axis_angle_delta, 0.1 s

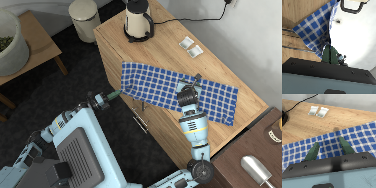R 712 -479 613, 73 -15 -67, -21 -98 0, 64. L 653 -107 520, 63 -78 1, 0 1 100, 2. Camera 121 -319 1767, 39 7 -92, 12 -99 -2

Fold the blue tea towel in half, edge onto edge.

right position: 2.8 3.7 -1.4; rotation: 0.00 0.00 1.00 1.5
left position: 0.0 0.0 -0.1; rotation: 0.48 0.87 -0.12 0.1; gripper: 0.1
